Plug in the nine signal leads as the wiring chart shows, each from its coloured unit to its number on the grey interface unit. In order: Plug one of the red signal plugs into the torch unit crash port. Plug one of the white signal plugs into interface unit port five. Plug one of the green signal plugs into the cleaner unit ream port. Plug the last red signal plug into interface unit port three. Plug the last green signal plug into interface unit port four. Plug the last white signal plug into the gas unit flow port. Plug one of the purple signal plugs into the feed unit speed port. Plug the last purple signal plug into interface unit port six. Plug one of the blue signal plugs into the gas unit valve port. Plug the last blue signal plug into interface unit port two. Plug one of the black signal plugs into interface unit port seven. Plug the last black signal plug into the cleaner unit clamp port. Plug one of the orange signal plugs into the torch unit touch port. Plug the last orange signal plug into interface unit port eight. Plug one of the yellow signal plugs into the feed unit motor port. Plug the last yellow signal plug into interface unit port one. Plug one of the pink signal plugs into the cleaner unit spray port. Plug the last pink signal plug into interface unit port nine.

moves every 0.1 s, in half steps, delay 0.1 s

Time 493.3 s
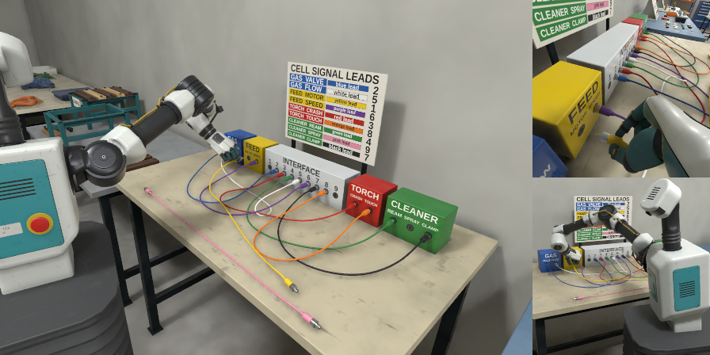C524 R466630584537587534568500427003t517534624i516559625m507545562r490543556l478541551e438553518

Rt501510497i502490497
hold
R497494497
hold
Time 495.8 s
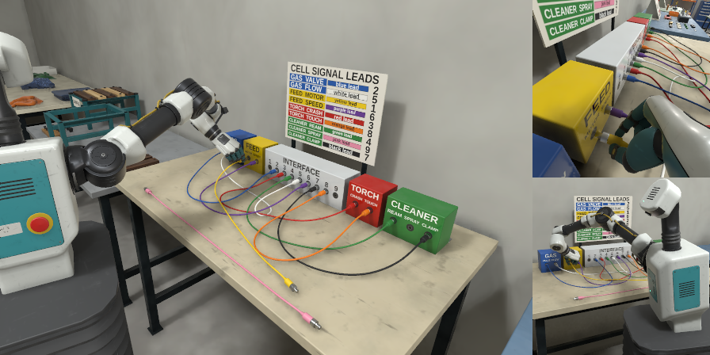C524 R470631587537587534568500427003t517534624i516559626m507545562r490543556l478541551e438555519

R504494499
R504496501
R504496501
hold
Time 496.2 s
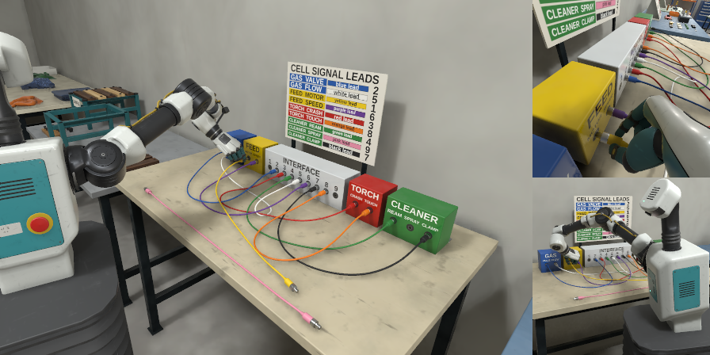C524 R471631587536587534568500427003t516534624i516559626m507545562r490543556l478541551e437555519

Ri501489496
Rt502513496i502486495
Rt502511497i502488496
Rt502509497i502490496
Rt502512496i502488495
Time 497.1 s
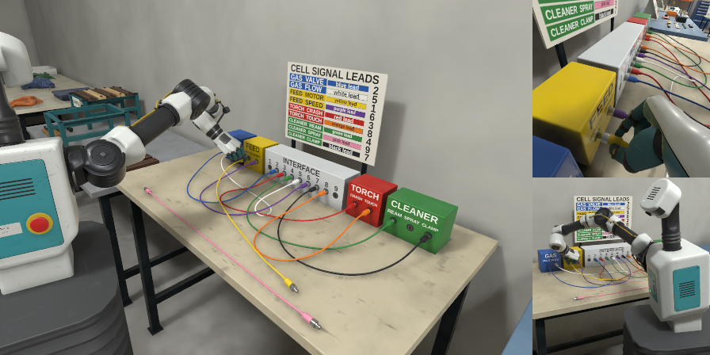C524 R471631588538587532565500424002t516535624i517559625m507545563r490543556l478541551e435556521

R507498498502498501500
R511500493502494501500t505530485
R510500495
R504498501501506498500
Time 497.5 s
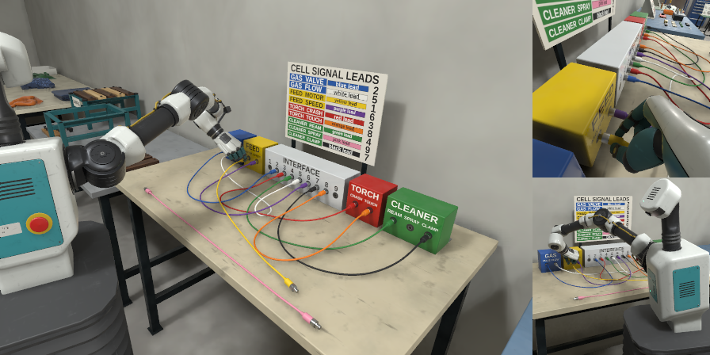C524 R472631588537587533566501425001t515536623i516559625m507545563r490543556l478541551e437556520

R500498506501516498500
R498496510500518500500
R501494509500514500500
R506492502500502500500
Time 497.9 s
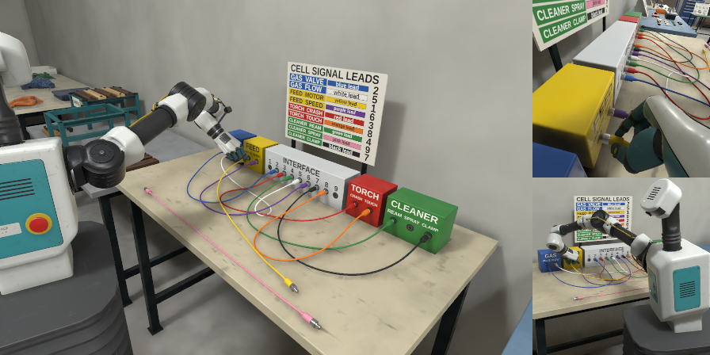C524 R472631589540587529558500419001t514536623i516559625m507545563r490543556l478541551e431559524

R509494499502494501500
R509494499502494501500
Rt509530486m500500499
hold
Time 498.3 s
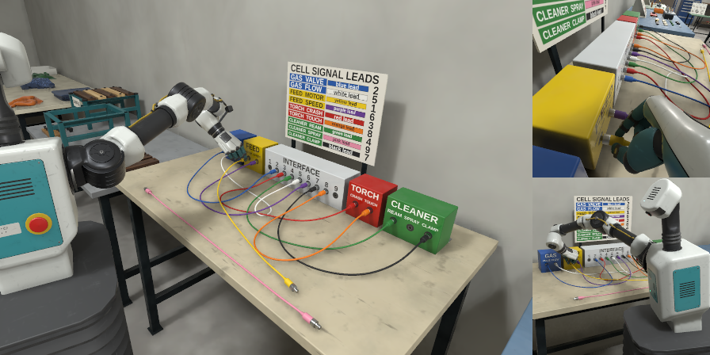C524 R472630589539587530560500420001t513536623i516559625m507545563r490543556l478541551e433558523

hold
hold
R509498499501494498500
R511498498501492498500
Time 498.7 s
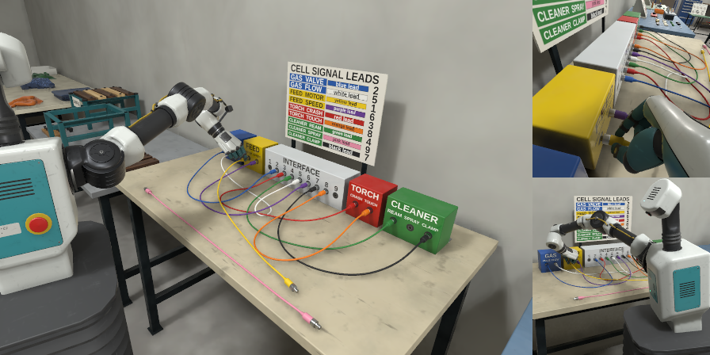C524 R472630589540587530560500420001t514536623i516559625m507545562r490543556l478541551e433558523

R510498502503498499500
R505498508503506499500
R504498512501510498500
R502500511500510500500t511530485i506469483
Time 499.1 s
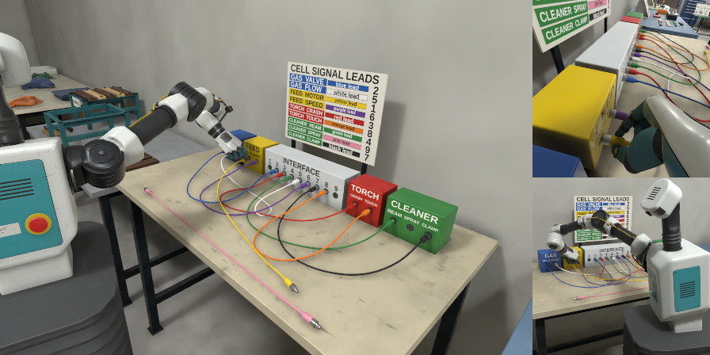C524 R473630589540587530560500420001t514536623i516559625m507545562r490543556l478541551e432559524

R504500506502502501500
R506500500502494501500
R510500495503488499500
R510500495503488499500
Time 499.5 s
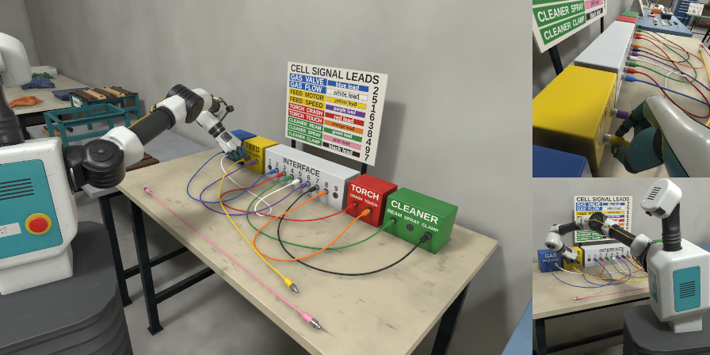C524 R473631590540587530560500420001t515536623i516559625m507545562r490543556l478541551e432559524

R507500498500496500500
R504498501500506500500
R503498503
hold
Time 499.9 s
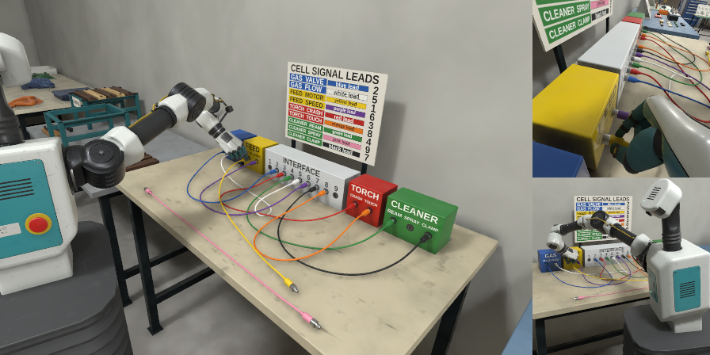C524 R473631590539587530560500420001t515536623i516558625m507545562r490543556l478541551e432559524

hold
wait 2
R503498499t507522491i504478490
R499498496500500500500t502507498i501493498
Rt500499500i500501500
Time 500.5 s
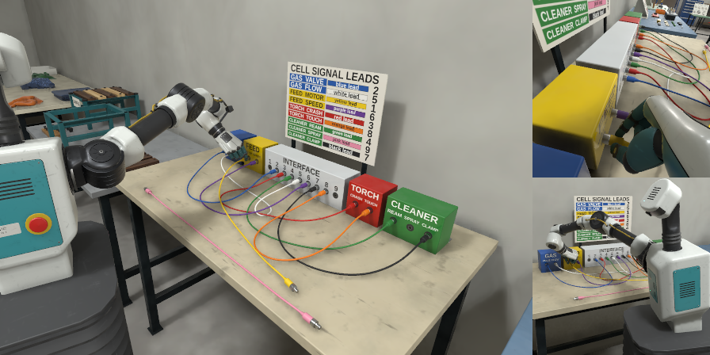C524 R473631590540587530560500420002t515535623i517559625m507545562r490543556l478541551e433559524

R499494496t500497500i499503500
R496478492t500494500i499505500m500500501
R492458487t501493500i499507500m500500502r500500503l501498503
R481442476500494500500i499505500m500499507r500498506l500498505
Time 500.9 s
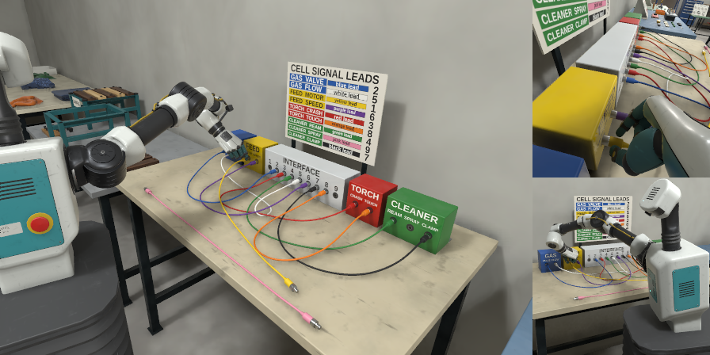C524 R472627589539587530560500420010t515529624i515564625m507545563r490543557l478541552e434556522

R472440466500492500500t500497501m500499505r500498504l500499504
R473452456502500501500m499499507r500498506l500500502
R486472450500514500500m499500505l500500502
R506496447500536500500m499500505r500499504
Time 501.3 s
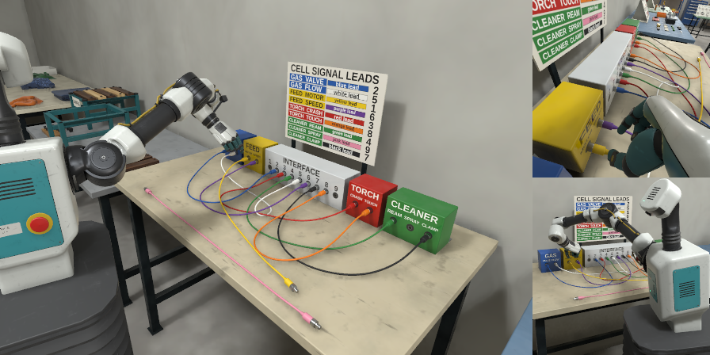C524 R468618581539587531560501420014t515526624i515567625m506543571r490540564l478540556e440549515

R525512449498556499500m500500502
R529516455498560499500m500500502l501500502
R523512461501552498500r500500501
R511504474501532498500
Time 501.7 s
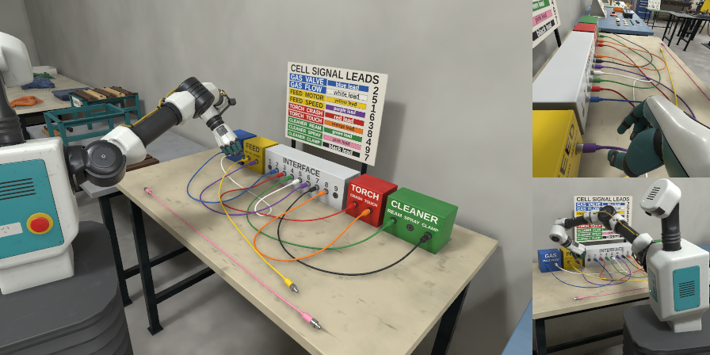C524 R473621572548587514527500404014t515526625i515567625m506543573r490540566l479539558e440554517

Rl500500501
hold
hold
hold
B501501498
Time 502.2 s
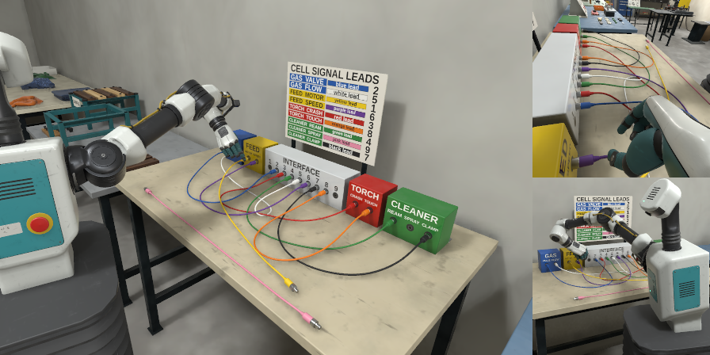C524 R473622571549586511521500402014t515526625i515567625m506543574r490540566l479539559e440555518

B502502492
B504504483
B507507474
B510510465
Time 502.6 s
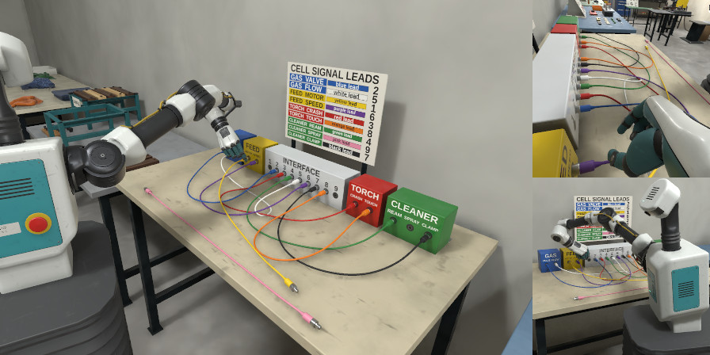C524 R477622568550586509518500402014t515526625i515567625m506543574r490540566l479539559e442555515

B513512456
B515513448
B517515441
B519517436
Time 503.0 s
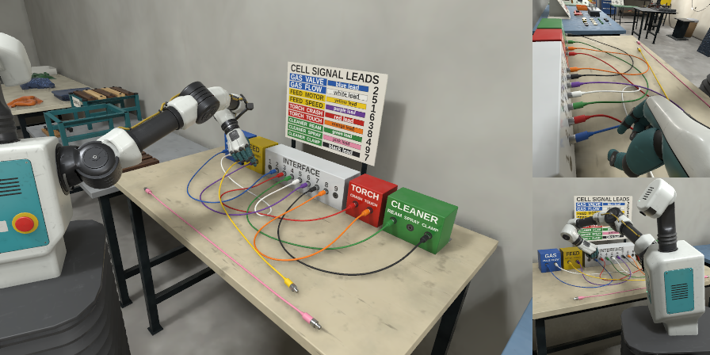C524 R488621553550586502505500400014t515526625i515567625m506543574r490540566l479539559e447555505

B521518429
B522519423
B523520421
B524521418
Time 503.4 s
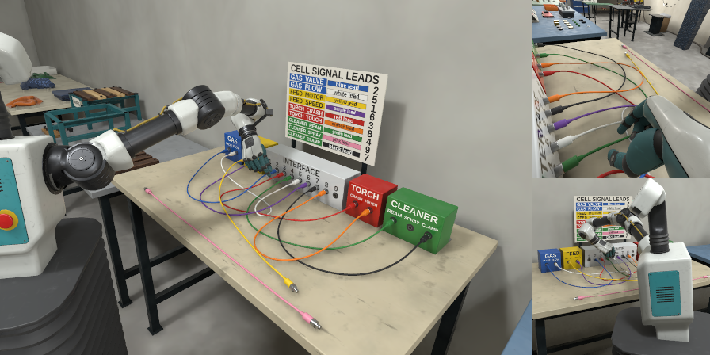C524 R502622529550586492484500401014t515526625i515567625m506543574r490540566l479539559e452555489

B525521415
B525521415
B525521415
B525521416
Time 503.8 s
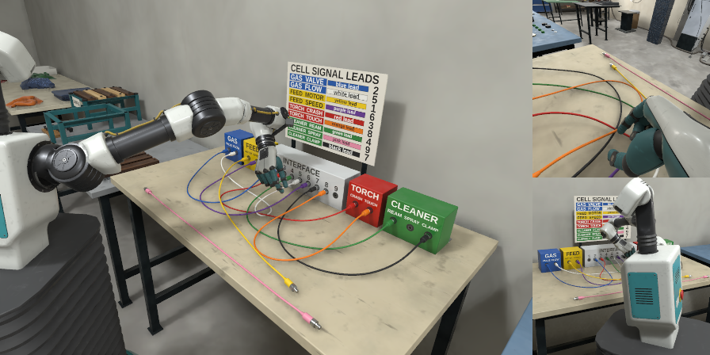C524 R512622496546586480460500408014t515526625i515567625m506543574r490540566l479539559e453555470

B524520419
B522520423
B521519426
B520518431
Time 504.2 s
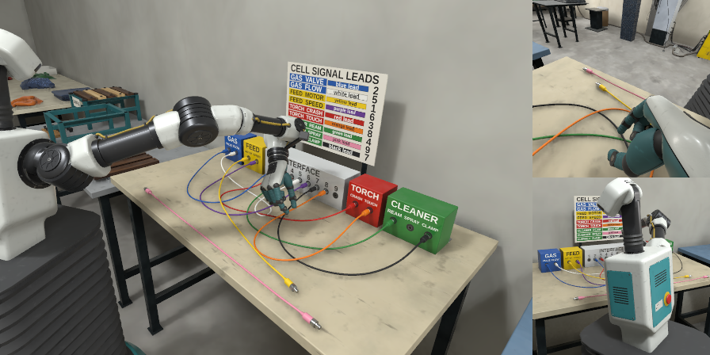C524 R513622464540586470440500420014t515526625i515567625m506543574r490540566l479539559e450555453

B518516438
B516514444
B514512452
B511510461
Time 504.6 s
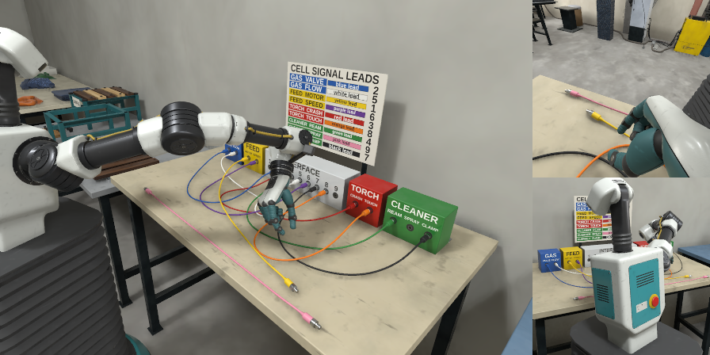C524 R509622440534586463427500432014t515526625i515567625m506543574r490540566l479539559e446555441

B509508469
B506506478
B504504487
hold
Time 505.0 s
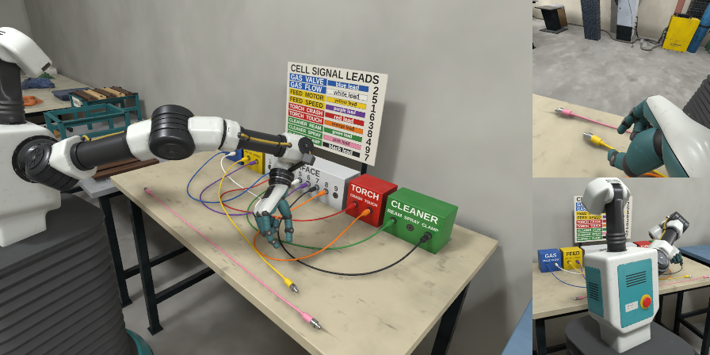C524 R506622429531586461421500438014t515526625i515567625m506543574r490540566l479539559e443555436

hold
hold
hold
hold
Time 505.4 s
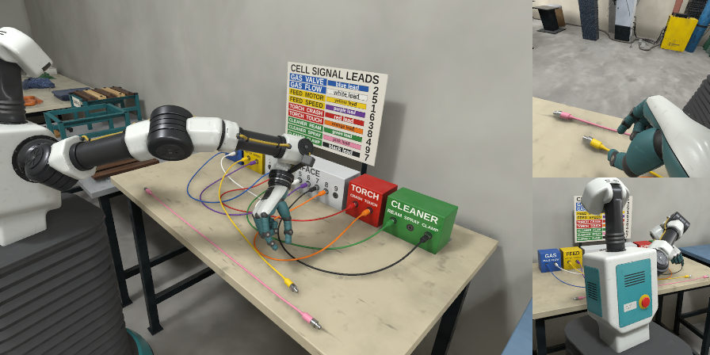C524 R506622429531586460421500438014t515526625i515567625m506543574r490540566l479539559e443555436

R506512479500504500500t500502500i500498500
R518532457500506500500t501507499i501495499r500500499
R520546445500508500500t500502500i500498500r499500500
R518548451501506498500t501509498i501492498m500501499r500500499l500500499
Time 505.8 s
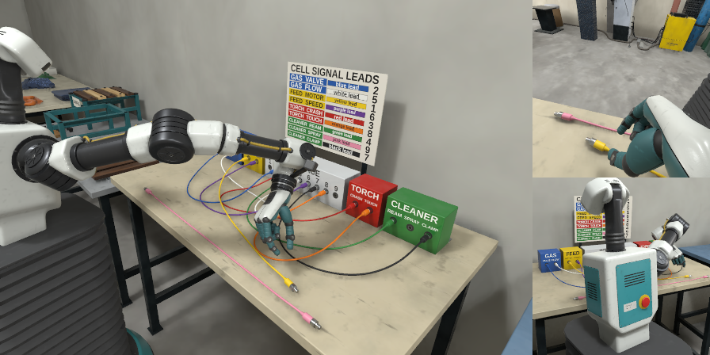C524 R509626424530586459420500441009t515530624i515565625m506543574r490540566l479539559e445561437

R507546469501504498500t500499500i500502500m500501501r500500501l500499500
R501540485t500498501i500501501
R497532497t499495501m500500501
R496526499i499501501
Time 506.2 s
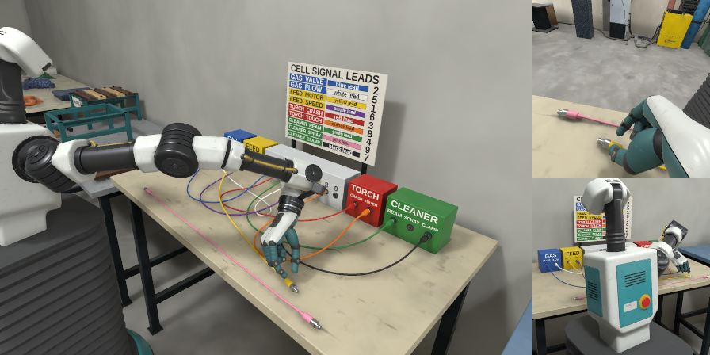C524 R511636418529586459418500443010t515530624i516565625m506544574r490540566l478539559e447567438

R496522501
R494518498
R494510500r500500499
hold
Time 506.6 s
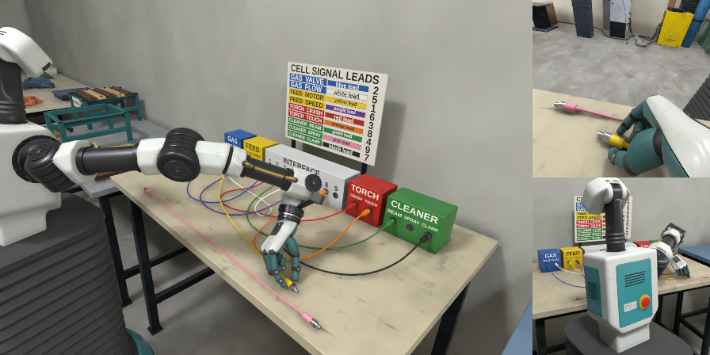C524 R511641418529586459418500443011t515529624i515565626m506544574r490540567l478538559e447569439

hold
hold
Rt499505500i500494500
hold
Rt499505500
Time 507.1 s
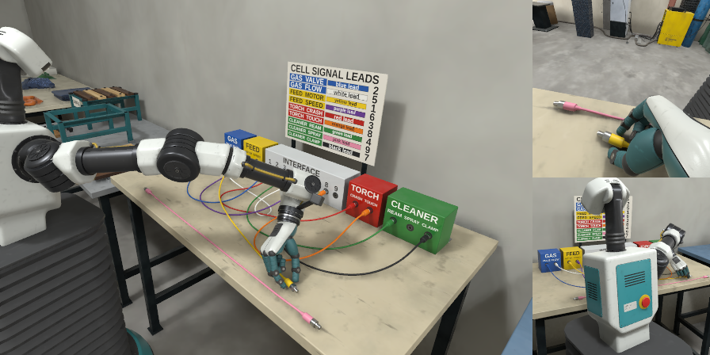C524 R511641418529586459418500443009t516530625i515564626m506544574r490540566l478538559e447569439

Rt499505500i501493500
Rt499501500i500498500
Rt500509497i502489496m500500499r500500499l501501499
Rt501518493i503481492m500500497r500500497l501501498
